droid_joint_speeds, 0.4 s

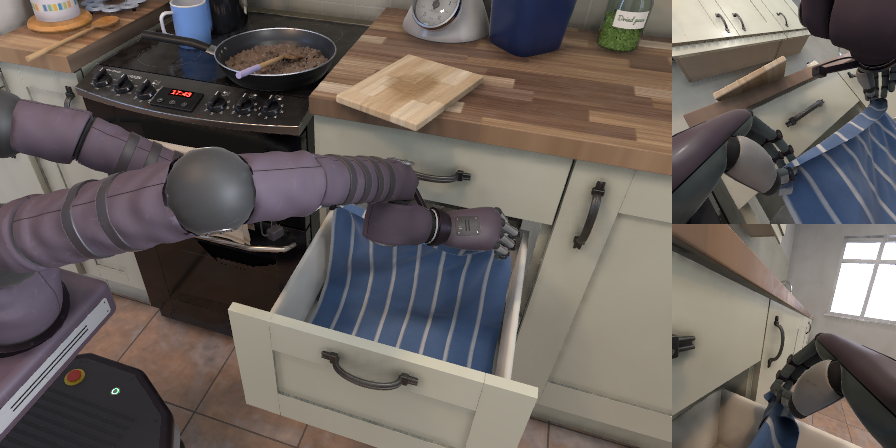R joints 86 44 53 83 26 -37 -37, 512 -838 732, 57 -37 -73, 6 -87 49, 0, tips 13 42 138, 21 44 141, 4 48 141, -13 43 136, -28 45 121. L joints -71 85 -10 56 53 -37 -38, 512 -535 743, 56 -48 -68, -54 40 -74, 0, tips 16 -37 140, 23 -46 142, 5 -42 140, -13 -43 136, -27 -45 121. Torso joints 329. Camera -300 -817 1391, 72 26 -64, 34 -94 0

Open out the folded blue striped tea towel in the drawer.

[-0.12, 0.34, 0.03, -0.24, -0.37, 0.04, 0.15, 1.00, 0.000, 0.000, 0.000, 0.000, 0.000, 0.000, 0.000, 0.000, 0.000, 0.000, 0.000, 0.000, 0.000, 0.000, 0.000, 0.11, 0.38, -0.02, -0.49, 0.09, -0.08, -0.31, 1.00, 0.000, 0.000, 0.000, 0.000, 0.000, 0.000, 0.000, 0.000, 0.000, 0.000, 0.000, 0.000, 0.000, 0.000, 0.000, 0.000]
